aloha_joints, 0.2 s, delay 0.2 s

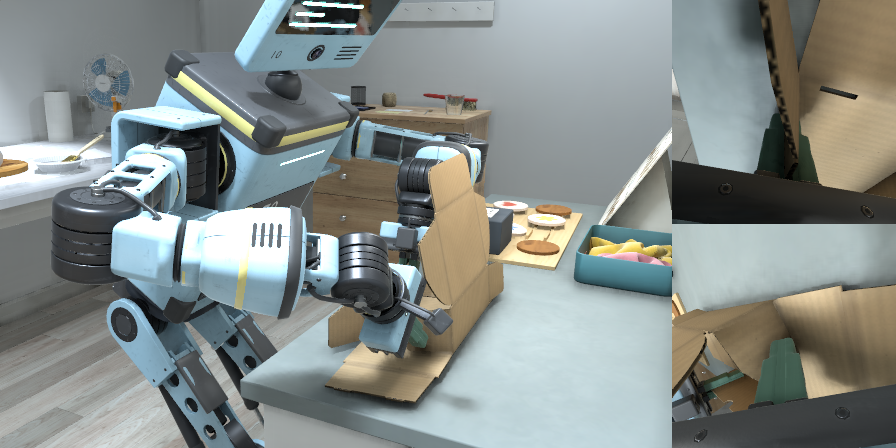R joints 116 71 -94 104 127 -54 21, 505 -270 41, 12 71 -69, -3 -69 -72, 0. L joints 113 16 -87 110 -99 73 3, 410 -66 18, 0 -36 -93, 100 0 0, 3. Torso joints 352. Base. Camera 781 -1100 447, -42 87 -27, 90 44 1
[1.965, 0.284, -1.515, 1.921, -1.719, 1.268, 0.059, 0.02, 2.021, 1.243, -1.638, 1.813, 2.217, -0.948, 0.374, 0.00, 0.352, 0.000, 0.000, 0.000]

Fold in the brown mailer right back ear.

[1.965, 0.273, -1.522, 1.910, -1.713, 1.275, 0.040, 0.00, 2.063, 1.233, -1.670, 1.946, 1.999, -0.827, 0.606, 0.00, 0.352, 0.000, 0.000, 0.000]
